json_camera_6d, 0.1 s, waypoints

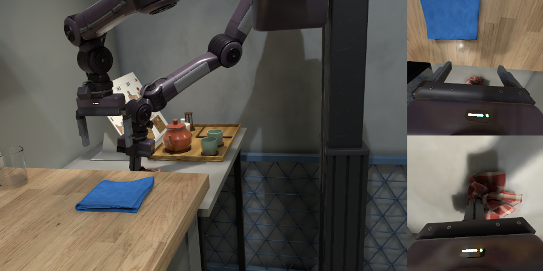R -223 122 1315, -10 93 34, 97 18 -19, 3. L -246 15 1037, 7 95 30, -97 -1 24, 110. Base. Camera 515, -7 -95 -30
{"right": {"position": [-0.223, 0.122, 1.315], "rotation": [0.234, -0.311, 0.921, 0.967, 0.176, -0.186], "gripper": 0.003}, "left": {"position": [-0.246, 0.015, 1.037], "rotation": [-0.236, 0.309, -0.922, -0.970, -0.010, 0.245], "gripper": 0.110}, "base": [0.000, 0.000, 0.000]}

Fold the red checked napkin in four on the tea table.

{"right": {"position": [-0.223, 0.122, 1.314], "rotation": [0.231, -0.311, 0.922, 0.967, 0.176, -0.183], "gripper": 0.014}, "left": {"position": [-0.246, 0.015, 1.038], "rotation": [-0.236, 0.304, -0.923, -0.970, -0.014, 0.244], "gripper": 0.110}, "base": [0.000, 0.000, 0.000]}
